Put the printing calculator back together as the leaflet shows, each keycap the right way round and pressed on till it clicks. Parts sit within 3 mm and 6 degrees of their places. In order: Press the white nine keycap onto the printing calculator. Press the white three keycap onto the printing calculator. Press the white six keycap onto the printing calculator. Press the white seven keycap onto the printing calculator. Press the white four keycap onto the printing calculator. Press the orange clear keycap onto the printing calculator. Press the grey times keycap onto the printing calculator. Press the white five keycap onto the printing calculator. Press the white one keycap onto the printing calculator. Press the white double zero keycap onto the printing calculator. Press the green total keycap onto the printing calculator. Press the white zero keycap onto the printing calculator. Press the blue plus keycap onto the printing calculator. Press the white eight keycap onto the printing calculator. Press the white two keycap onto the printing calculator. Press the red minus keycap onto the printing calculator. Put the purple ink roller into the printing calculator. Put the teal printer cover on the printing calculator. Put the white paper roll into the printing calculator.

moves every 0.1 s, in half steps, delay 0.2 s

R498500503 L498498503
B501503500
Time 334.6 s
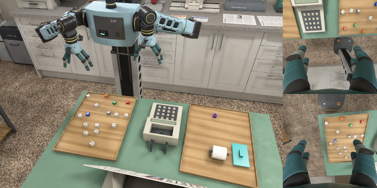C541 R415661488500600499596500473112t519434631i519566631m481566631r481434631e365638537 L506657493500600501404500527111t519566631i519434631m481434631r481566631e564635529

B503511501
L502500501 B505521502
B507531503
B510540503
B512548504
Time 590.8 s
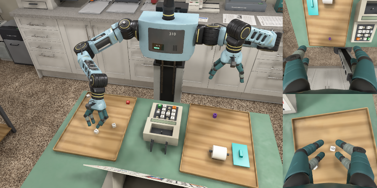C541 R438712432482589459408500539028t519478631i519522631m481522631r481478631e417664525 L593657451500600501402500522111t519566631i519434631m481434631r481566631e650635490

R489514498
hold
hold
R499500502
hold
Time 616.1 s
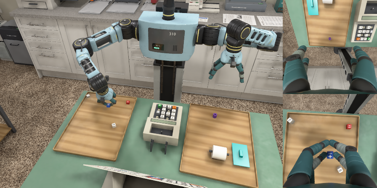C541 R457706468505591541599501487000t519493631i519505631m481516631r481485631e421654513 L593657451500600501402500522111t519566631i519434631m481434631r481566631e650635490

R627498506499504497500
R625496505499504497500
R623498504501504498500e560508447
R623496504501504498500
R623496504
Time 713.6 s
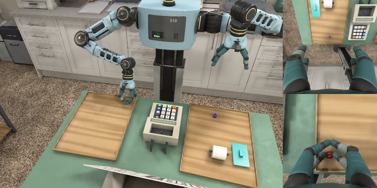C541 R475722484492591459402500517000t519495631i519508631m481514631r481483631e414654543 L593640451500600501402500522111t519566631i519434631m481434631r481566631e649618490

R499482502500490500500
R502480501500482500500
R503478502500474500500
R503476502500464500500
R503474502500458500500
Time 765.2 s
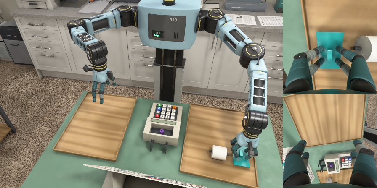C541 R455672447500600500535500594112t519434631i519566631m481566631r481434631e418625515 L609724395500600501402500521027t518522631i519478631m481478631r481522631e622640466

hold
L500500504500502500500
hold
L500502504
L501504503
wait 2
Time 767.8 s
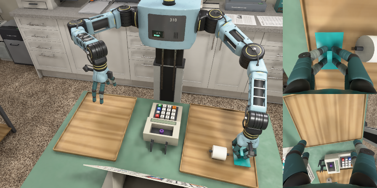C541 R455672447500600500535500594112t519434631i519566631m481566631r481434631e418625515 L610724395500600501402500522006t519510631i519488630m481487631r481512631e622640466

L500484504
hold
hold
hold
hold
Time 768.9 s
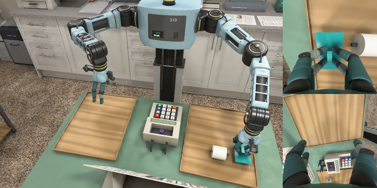C541 R455672447500600500535500594112t519434631i519566631m481566631r481434631e418625515 L610717396500600501402500522006t519511631i519488630m481487631r481513631e626636467

L503444507t500497499
L501456505i500505498m500508497r500492497
L502472504t499498499m500507497r500493497
L501486503m500507498
Li500504499
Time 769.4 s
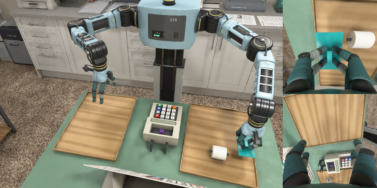C541 R455672448500600500535500594112t519434631i519566631m481566631r481434631e418625515 L611707396500600501402500522007t519511631i519487630m481487631r481513631e629632469

Lr500493498
hold
hold
L495496504500498500500
L491496507500494500500
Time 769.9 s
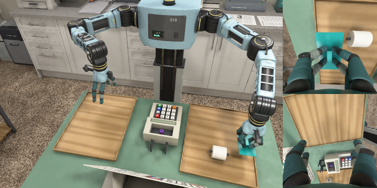C541 R455672447500600500535500594112t519434631i519566631m481566631r481434631e418625515 L611706396500600501402500522007t518511631i519487631m481486631r481513631e629632469

L483494509500486500500
L477492512500478500500
L466490514500468500500
L456488518500462500500
L447488519500460500500
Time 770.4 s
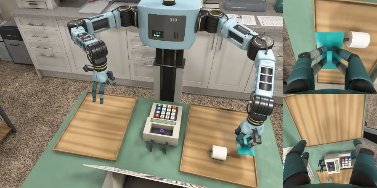C541 R455672447500600500535500594112t519434631i519566631m481566631r481434631e418625515 L608705397500600501401500513007t518511631i519487631m481486631r481513631e630631469

L437486523500460500500i500506498m500509497r500492497
L426488526500458500500t500497499m500509496
L418490528500458500500t500496499i500507497m500510496r500491496
L414494527500458500500
L414496527500458500500i500506498m500509497
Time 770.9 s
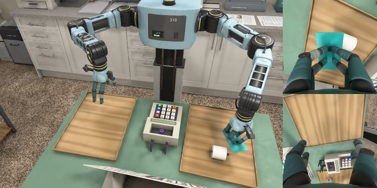C541 R455672447500600500535500594112t519434631i519566631m481566631r481434631e418625515 L596703401500600501401500484007t518511631i519488631m481487631r481513631e629630468

L413498529500458500500e471496483
L411498528500458500500
L412496531499458502500
L413498532499458502500
L414498530501458503500
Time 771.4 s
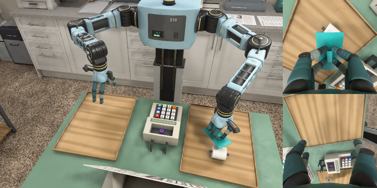C541 R455672447500600500535500594112t519434631i519566631m481566631r481434631e418625515 L578703406500600501410500456006t518511631i519488631m481487631r481512631e623630465

L414500530502460501500
L414500527502460501500
L413500529500458500500
L413500529500458500500
L414498530500458500500
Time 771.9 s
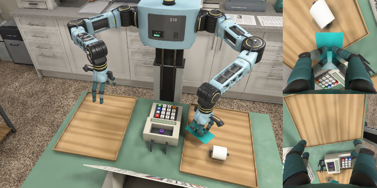C541 R455672447500600500535500594112t519434631i519566631m481566631r481434631e418625515 L560703412499600501427500432006t518510631i519488631m481487631r481512631e615631462

L415500529500458500500
L418500528499458502500
L418502528499458502500
L417502530499460502500
L420502529500460500500e433502490
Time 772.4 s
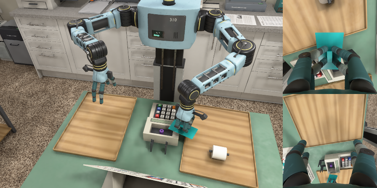C541 R455672448500600500535500594112t519434631i519566631m481566631r481434631e418625515 L542703417499600500450500413006t518510631i519488631m481487631r481512631e604632459

L424502526500462500500
L433504523500470500500
L442506519499478502500
L457512516t500498499i500505498m500508497r500493497
L471514513499494502500i500504498m500507497r500494498
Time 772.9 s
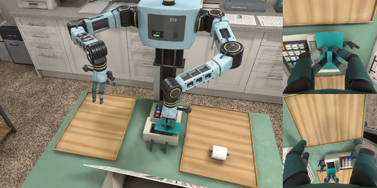C541 R455672448500600500535500594112t519434631i519566631m481566631r481434631e418625515 L527704422500600500475500403006t518510631i519488631m481487631r481512631e592633457

L483514509
L492512505
hold
hold
L501500503
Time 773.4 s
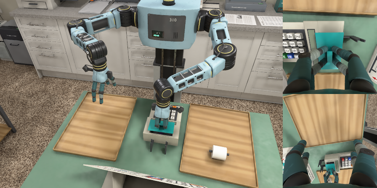C541 R455672448500600500535500594112t519434631i519566631m481566631r481434631e418625515 L521707424499600500478500402006t519511631i519488630m481487631r481513631e589634458

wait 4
L503498502
hold
hold
L503504502
L502508501
L502510501
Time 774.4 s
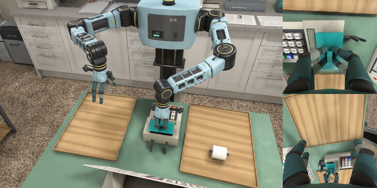C541 R455672448500600500535500594112t519434631i519566631m481566631r481434631e418625515 L521707424499600500478500402006t519511631i519488630m481487631r481513631e589634458

L502508501
hold
L503502502
hold
Li501503499m501507497r501492497
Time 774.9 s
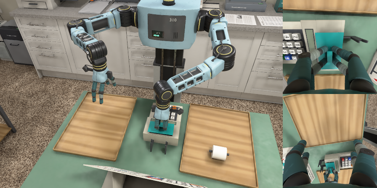C541 R455672448501600500535500594112t519434631i519566631m481566631r481434631e418625515 L521709424499600500478500402006t519511631i519488630m481487631r481513631e588635458

L501500503
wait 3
L502500504
L504502505500502500500
L504504505
L504504505
L502504504
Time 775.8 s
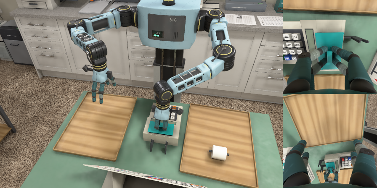C541 R455672448501600500535500594112t519434631i519566631m481566631r481434631e418625515 L521710424499600500478500402006t519511631i519488630m481487631r481513631e588636458

L502504501
L502502501
hold
hold
hold
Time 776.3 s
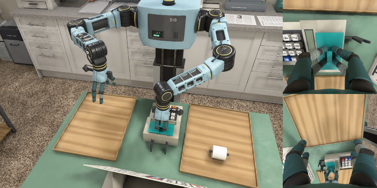C541 R455672448500600500535500594112t519434631i519566631m481566631r481434631e418625515 L521711424499600500477500403007t519511631i519488630m481487631r481512631e588636458

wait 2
L503500502
L503502502
L503504502
L503504502
L503506502i501505498m501508497r501493497
Lt500497499i501506498m501509497r501492497
L502506501i501507498m501510497r501491497
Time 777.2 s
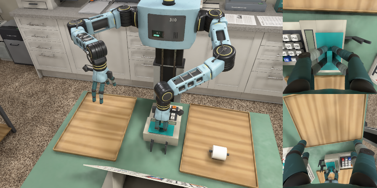C541 R455672448500600500535500594112t519434631i519566631m481566631r481434631e418625515 L521711424498600500477500403007t519511631i519487631m481487631r481512631e589636458

Li501507498m501509497r501491497
L502506501i501506497m501509497r501491497
Li501506497m501509497r501491497
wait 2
L502502501
L502500501
L502498501
hold
L503500502
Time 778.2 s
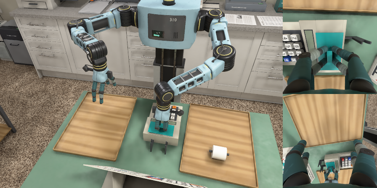C541 R455672448500600500535500594112t519434631i519566631m481566631r481434631e418625515 L521711424498600500477500403006t519511631i519488630m481487630r481512630e589636458

L503502502
L503504502
hold
L504506500
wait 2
L503506502
hold
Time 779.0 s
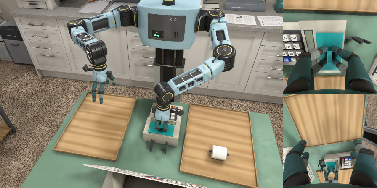C541 R455672448500600500535500594112t519434631i519566631m481566631r481434631e418625515 L522711424498600500477500403006t519511631i519488630m481487630r481512631e589636458

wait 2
L503504502i501506498m501509497r501491497
L503502502499498497500i501506498m501509497r501491497
L503500502t499496499i501506498m501509497r501491497
L503498502i501506497m501509497r501491497
Li501506497m501509497r501491497
L504498500i501506497m501509497r501491497
Lt500498499i501503499m501507498r501494498
Li501503499m501507498r501494498
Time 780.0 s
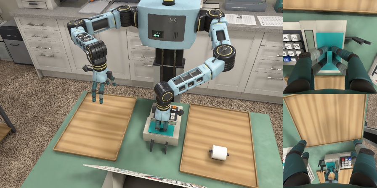C541 R455672448501600500535500594112t519434631i519566631m481566631r481434631e418625515 L522711424499600500478500402006t518510631i519488630m481487631r481512631e589636458

Li501503499m501507498r501494498
Li501504499m501507498r501494498
Li501504499m501508498r501494498
Li501504498m501507497r501493497
Li501504498m501507497r501493497
